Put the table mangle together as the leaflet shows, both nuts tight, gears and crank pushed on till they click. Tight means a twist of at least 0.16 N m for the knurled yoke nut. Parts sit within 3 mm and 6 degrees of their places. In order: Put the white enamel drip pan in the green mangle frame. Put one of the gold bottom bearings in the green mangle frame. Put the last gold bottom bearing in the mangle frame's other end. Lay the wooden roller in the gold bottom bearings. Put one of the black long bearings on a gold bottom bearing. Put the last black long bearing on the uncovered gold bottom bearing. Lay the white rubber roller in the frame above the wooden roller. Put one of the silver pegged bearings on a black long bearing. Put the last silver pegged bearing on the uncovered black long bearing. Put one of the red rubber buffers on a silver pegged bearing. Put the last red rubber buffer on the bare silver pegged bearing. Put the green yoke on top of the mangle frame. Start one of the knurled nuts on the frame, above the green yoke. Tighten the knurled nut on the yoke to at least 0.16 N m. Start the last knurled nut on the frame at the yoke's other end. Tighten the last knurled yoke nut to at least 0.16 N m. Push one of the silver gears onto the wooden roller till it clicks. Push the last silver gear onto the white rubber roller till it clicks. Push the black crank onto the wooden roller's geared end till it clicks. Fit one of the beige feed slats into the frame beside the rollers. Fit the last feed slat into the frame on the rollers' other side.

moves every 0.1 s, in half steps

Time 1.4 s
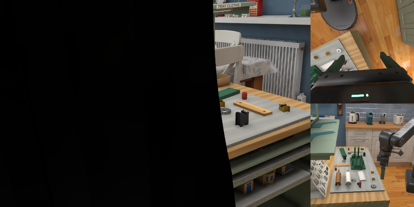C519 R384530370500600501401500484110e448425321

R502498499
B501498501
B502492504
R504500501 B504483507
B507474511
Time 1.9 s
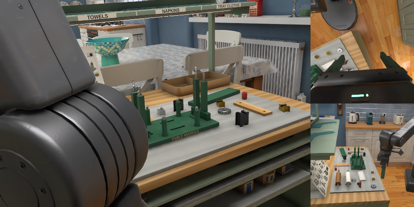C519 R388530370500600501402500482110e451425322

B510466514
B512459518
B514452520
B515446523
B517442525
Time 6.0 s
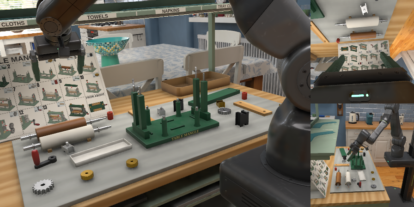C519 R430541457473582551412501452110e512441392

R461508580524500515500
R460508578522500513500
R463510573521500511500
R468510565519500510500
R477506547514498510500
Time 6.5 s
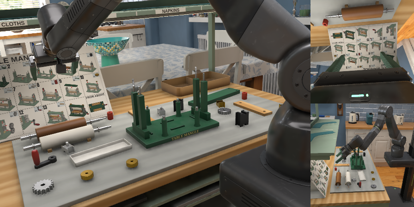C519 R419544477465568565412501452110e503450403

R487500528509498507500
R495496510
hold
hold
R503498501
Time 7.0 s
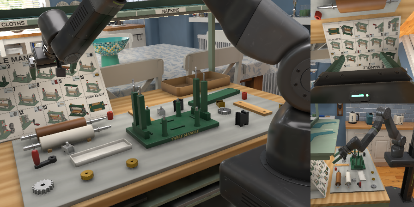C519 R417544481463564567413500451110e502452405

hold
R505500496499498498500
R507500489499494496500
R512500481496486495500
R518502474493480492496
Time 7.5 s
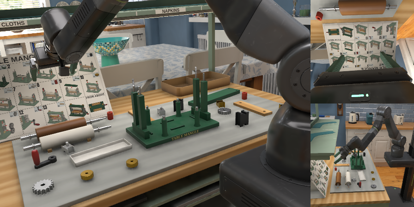C519 R419545478460567563416502445110e503451405

R525504470490476489500
R526504465489472487493
R527504463489470487500
R527502463489470487500
R529506462490470484500
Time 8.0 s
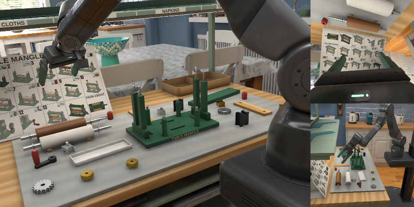C519 R425546469454577545434505425103e509445401

R530508459490470484496
R527508458488470485500
R526506459488470485500
R526506459488470485500
R528504460488470485496
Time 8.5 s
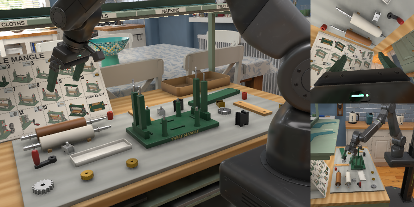C519 R432549459456586524458504409095e514441399

R529506464491470486500
R530510466493468486500
R531512469495468485500
R532512471498470484495
R535512473500470483500
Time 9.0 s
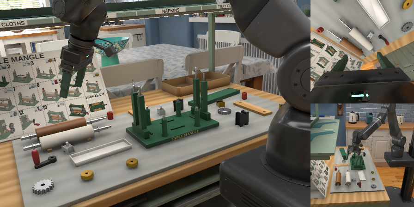C519 R439552450464593508486503401090e516440399

R535514473502470482500
R533514473502470482500
R531516474502470482496
R533516473503470484500
R533516473503470484500
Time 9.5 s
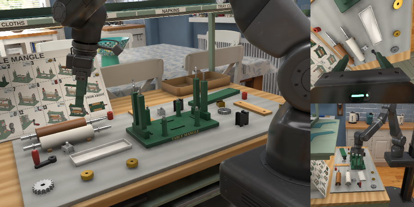C519 R448557443478597502515506401086e516439398

R531514474503470484500
R531516474500470483496
R531516474500470483500
R529514475503470484500
R526512478503474486500
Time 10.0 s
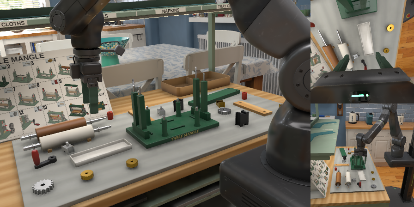C519 R455561436493600500543503410082e514440396

R523510481502478487500
R519508487501484491500
R512504491501490496503
R507500495
R506500498499498498500
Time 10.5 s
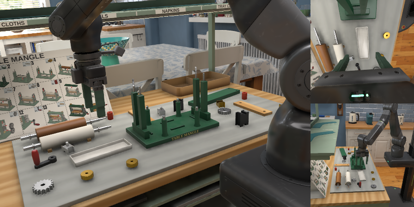C519 R458563434499600500552501415082e513440394

hold
R502498499500500500503
R502498499501500502495
hold
R502498499500500500500
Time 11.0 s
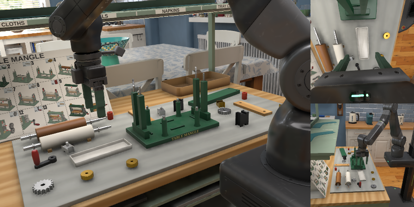C519 R458563434499600500553501415080e513440394

hold
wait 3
R504498499
R506496498
hold
R504498501
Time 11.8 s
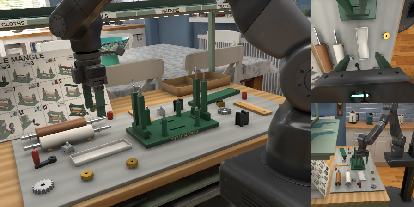C519 R458563434499600500553500415080e513440394

hold
hold
R502506499
R502514499500500500503
R501528497
R501540497500500500496
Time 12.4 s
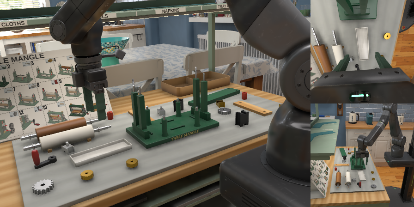C519 R458566434499600500553500415080e511442395

R501554497
R501562496500500500494
R498556494
R498546494
R501532496
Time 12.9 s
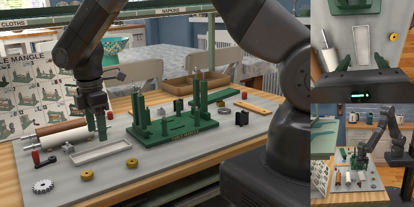C519 R457581433500600500553500415074e502449398

R501518497
R500508500
hold
R502498499
hold
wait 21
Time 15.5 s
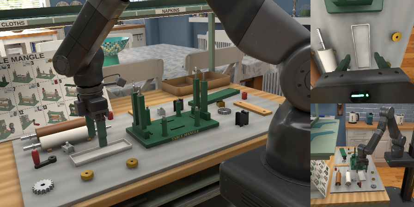C519 R457584433499600500553500415074e501451398

R502502499
R502506499500502500503
R502512499
R502520499500500500497
R502526499
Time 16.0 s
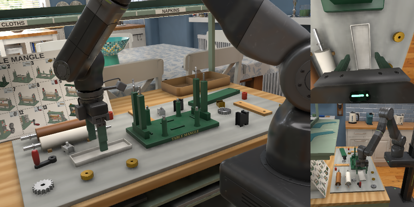C519 R457588433500600499552500415077e499453399

R502528499501500502493
R501526497
R503520497
R503512497
R504508499
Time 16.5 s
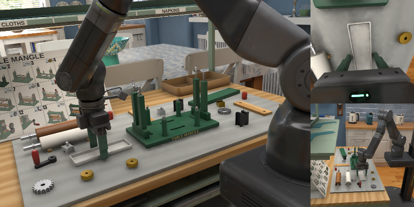C519 R457593432499600500552500415070e496456400

hold
hold
hold
R502498499500500500496
hold
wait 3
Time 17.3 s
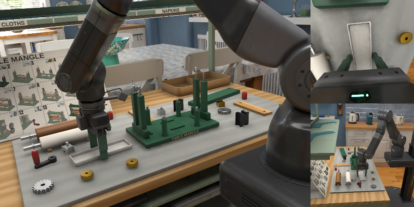C519 R457594432499600500552500415066e495457400

R504498499500500500496
hold
R502498499500500500496
hold
R502498499500500500496
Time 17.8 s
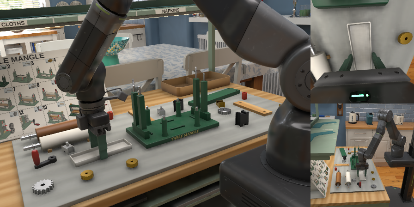C519 R457594432499600500552500415058e495457400

hold
R502498499500500500496
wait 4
R503488501
R503476501
R505456502
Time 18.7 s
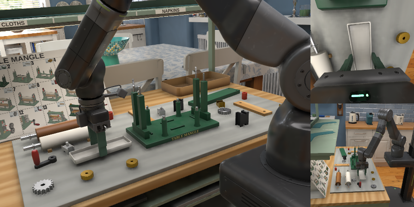C519 R457591432500600500552500415056e496455400

R505436502
R505420502
R505412502
R506406504
R506404506
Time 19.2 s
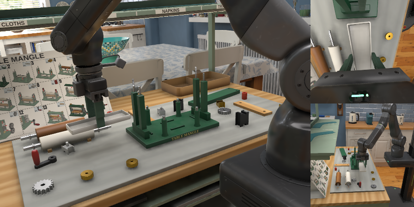C519 R458568434499600500552500415056e508444396

R506404506
R506406506
R507410508
R510418511500502500500
R525434516
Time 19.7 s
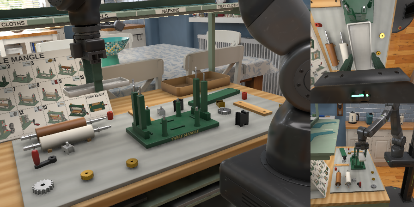C519 R460545436499600500551500414056e522435392

R541452526
R557470535
R570484541500502500500
R578492544
R582494545
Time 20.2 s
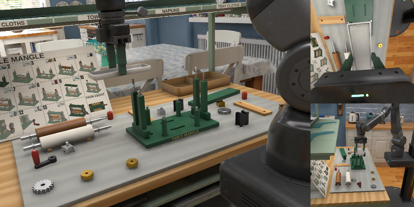C519 R477539446499600499551500414056e533430393

R585496546502502499500
R583496547
R580498545500502500500
R578496546
R575496547
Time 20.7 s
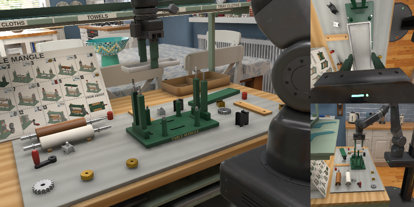C519 R498539459498600499549500413056e542428397

R569498545501502497500
R557506535
R542518523
R526528512
R515532505
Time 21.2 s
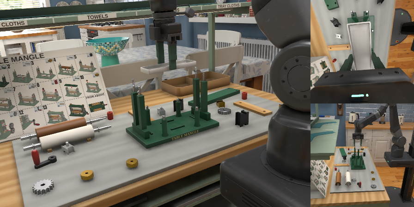C519 R510544467500600500549500413056e545428401

R506526500
R501516497
R501508497
R501502497
hold
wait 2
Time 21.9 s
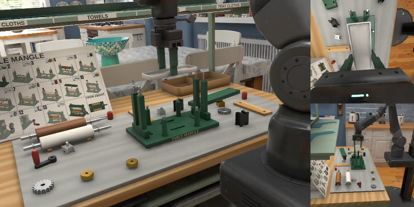C519 R510547467500600500549500413056e543429403

hold
R499498498
hold
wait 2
R499504498
R499514498
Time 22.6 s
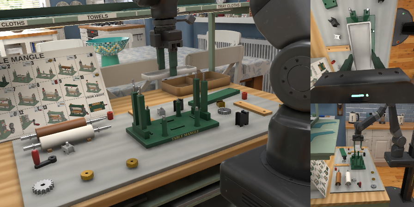C519 R510548466500600500549500413056e543429403

R501526497
R502538499
R502550499
R502558499
R501560497
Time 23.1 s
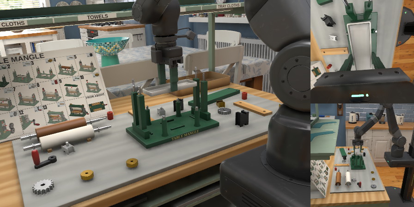C519 R510561467500600500549500413056e538433409

R501560497501502502500
R501562496
R502562495
R503560497
R501556497
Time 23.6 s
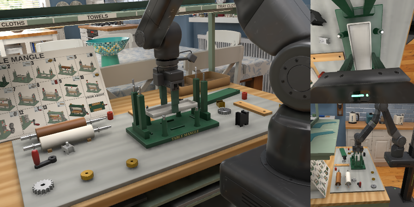C519 R510578466499600500548500412056e530441419

R501552496
R499544496
R500532500
R501520504
R501508504
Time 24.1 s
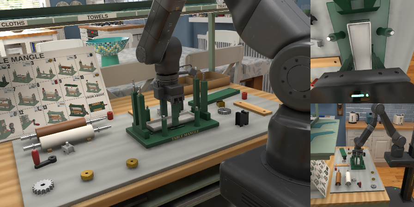C519 R510588466499600500548500412056e524447425

hold
R501498497
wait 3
R501500497
R502502495
R502504493
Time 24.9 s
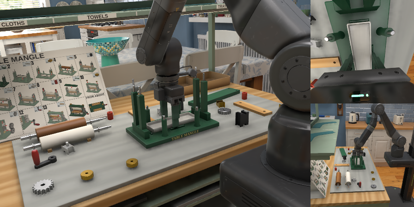C519 R510588466499600500548500412056e524448425

R502504495
R501504497
R502498499
hold
hold
R501498497
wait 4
R502500499
hold
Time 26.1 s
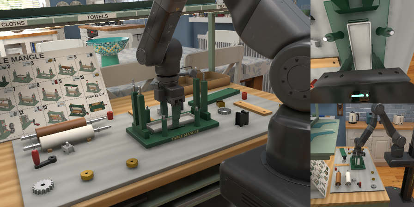C519 R510589466499600500548500412056e524448425

R500500500
hold
hold
R500502500500500500514
R500502500500500500512
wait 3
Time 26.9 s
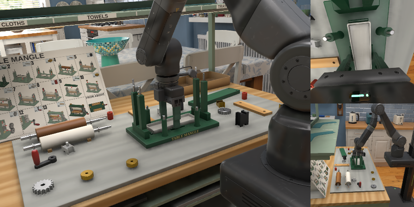C519 R510589466499600500548500412067e524448425

hold
hold
R502500499
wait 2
R502490499
R503478497
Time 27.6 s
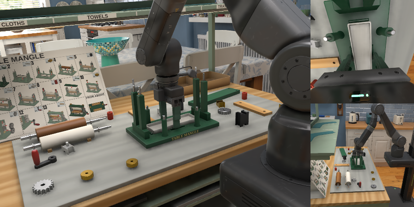C519 R510588466499600499548500412068e524448425

R503460497
R501442497
R502424499500502500500
R502414499
R501412502500502500500
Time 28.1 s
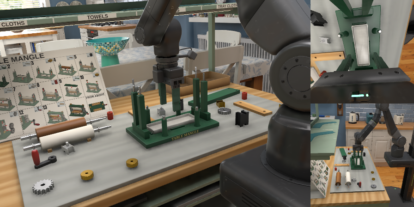C519 R510572466499600500547500412068e532438416

R501414502500504500500
R503420501500506500500
R502428499500508500500
R506440500500514500500
R509448501500522500500
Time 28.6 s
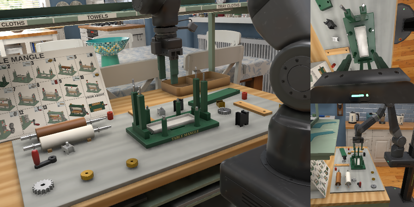C519 R510551466499600500540501409068e542430405

R511460502500528500500
R511470502500532500500
R513476502500532500500
R513476502500532500500
R511478502500530500500
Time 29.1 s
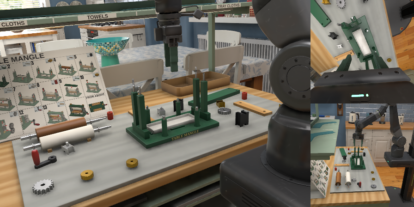C519 R514543467499600501513501401068e546428401

R511482500498524501500
R508486499500518500500
R504490501500512500500
hold
hold
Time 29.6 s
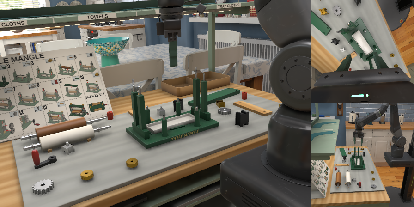C519 R515540467499600500498500400068e548427400

hold
hold
R507498502500504500500
R513498508501508502503
R521498516503514503500
R527498522503522503497
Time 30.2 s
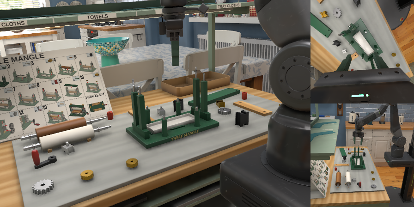C519 R517540469498600501492501400068e549427400

R534498528502528506500
R540500534503534508495
R543498536505536507496
R541496536505536507496
R541498536505534507500
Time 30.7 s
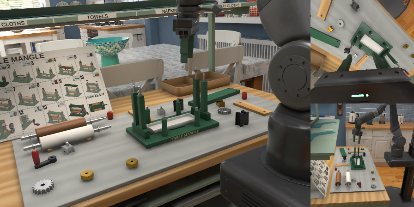C519 R527540478492600505462502407067e553427403

R541500536505534507500
R541500538505536507500
R541498538505536507496
R543498537504536505500
R543498537504536505500
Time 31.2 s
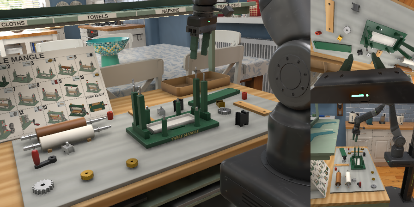C519 R539540489489599512434502425057e556428408

R541500538505534507500
R540502539506534506497
R538508541506536504500
R538516541508536504500
R539522543508534504500
